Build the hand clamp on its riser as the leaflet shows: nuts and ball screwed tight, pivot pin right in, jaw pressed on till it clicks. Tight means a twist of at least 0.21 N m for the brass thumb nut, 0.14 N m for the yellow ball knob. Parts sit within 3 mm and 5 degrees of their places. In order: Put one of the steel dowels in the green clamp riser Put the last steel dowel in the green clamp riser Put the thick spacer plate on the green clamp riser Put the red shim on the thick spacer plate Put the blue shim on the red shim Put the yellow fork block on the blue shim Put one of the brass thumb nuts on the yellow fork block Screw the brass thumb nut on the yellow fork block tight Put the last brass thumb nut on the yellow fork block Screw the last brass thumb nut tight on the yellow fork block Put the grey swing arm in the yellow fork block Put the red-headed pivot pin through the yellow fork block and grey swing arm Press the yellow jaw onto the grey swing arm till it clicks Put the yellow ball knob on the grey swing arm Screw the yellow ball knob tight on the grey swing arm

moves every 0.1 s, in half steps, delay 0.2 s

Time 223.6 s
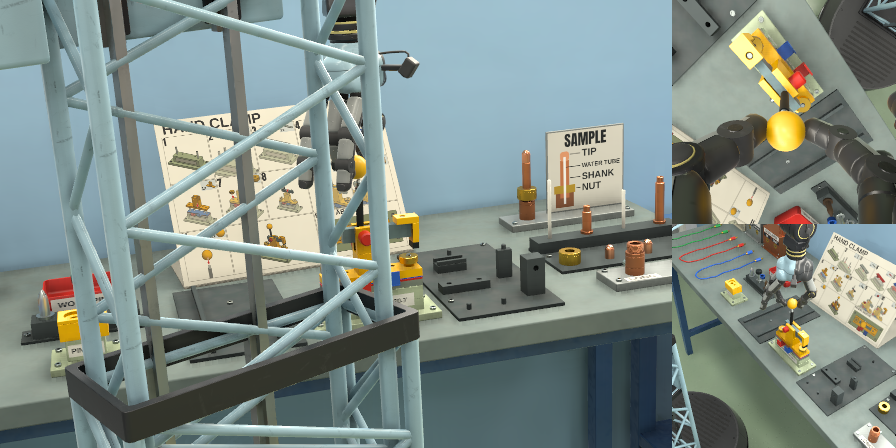C516 R501587627500600497451498413028t500475675i530594676m500526677r470594676e499404611

hold
hold
R500506500
R501510497501500502500
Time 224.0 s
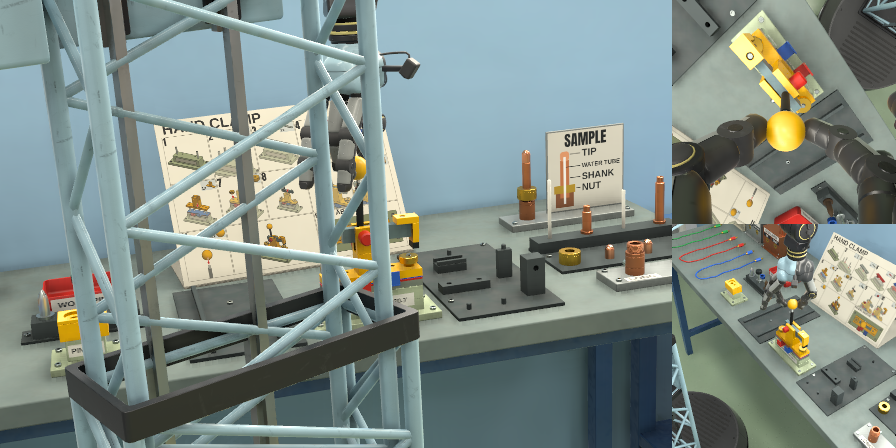C516 R501587627500600498451498413028t500475675i530594676m500526677r470594676e499404611

R499510498
hold
hold
hold
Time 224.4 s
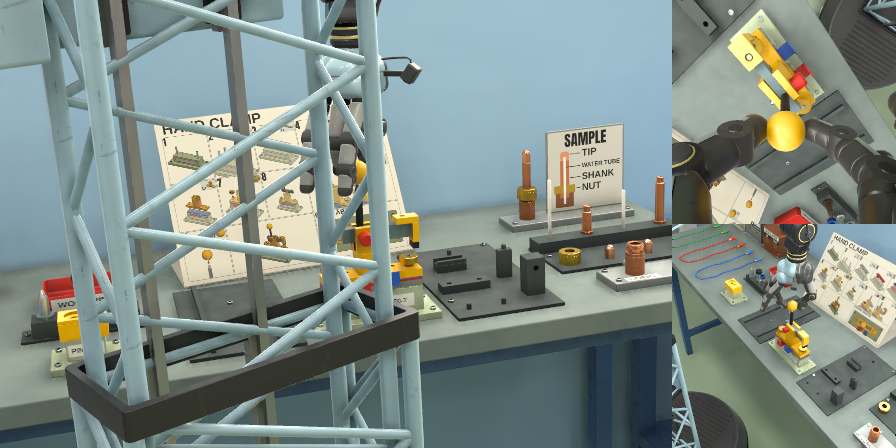C516 R501589627499600498451498413028t500475675i530594676m500526677r470594676e500406611

hold
R500504500
R500510500500508500500
R499510498500546500500
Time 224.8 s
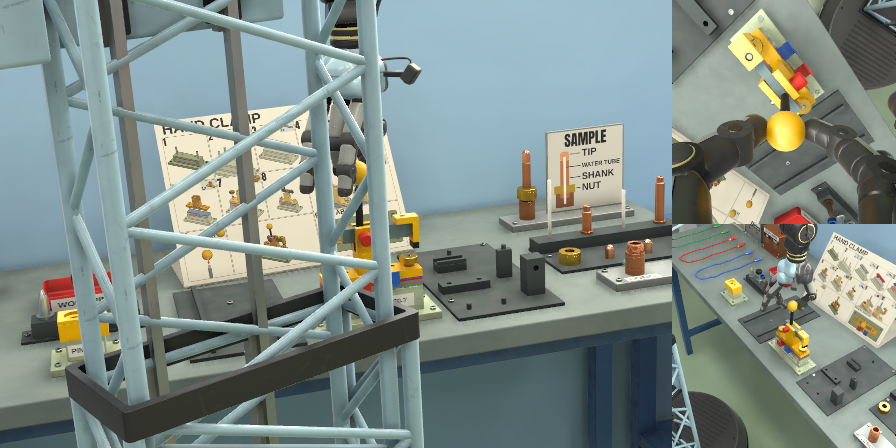C516 R501589627499600498450498413028t500475675i530594676m500526677r470594676e500406612

R499504498500588500500
R502502499500614500500
R502502499500620500500
R502502499500620500500
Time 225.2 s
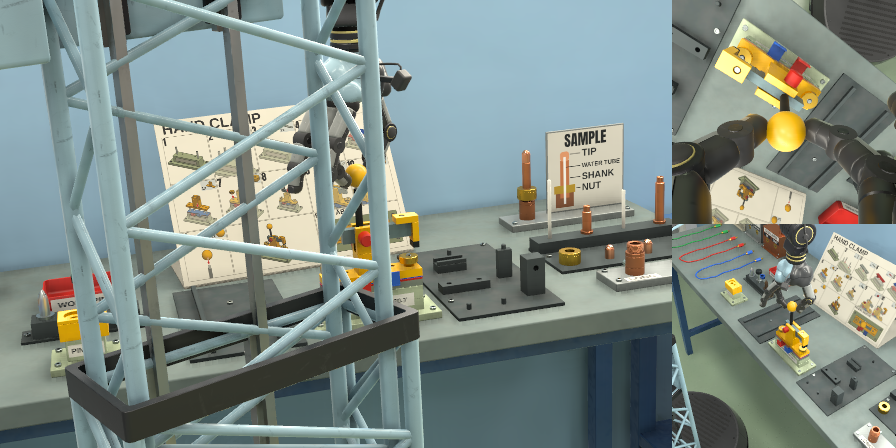C516 R501590627498600498415497448028t500475675i530594676m500526677r470594676e499407613

R499502498502620499500
R499502498500620500500
R499502498500618500500
R500502500500618500500
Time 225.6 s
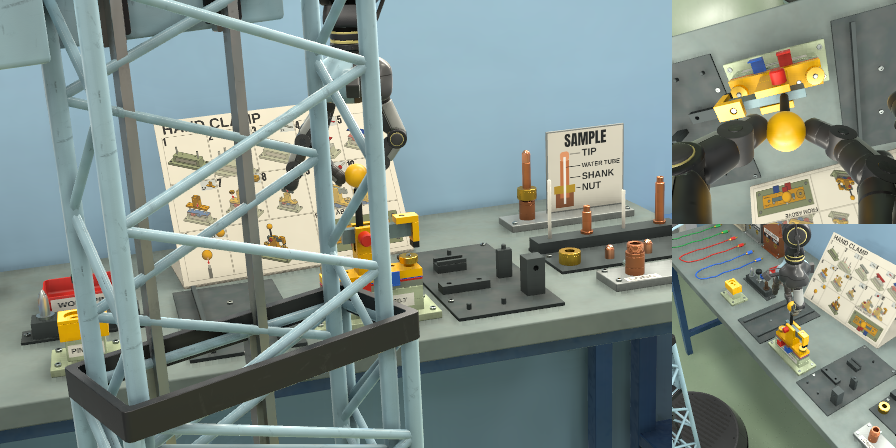C516 R501590626498600501404497528028t500475675i530594676m500526677r470594676e497406613

R498502501500618500500
R498504501500620500500
R498504501500620500500
R498504501500620500500
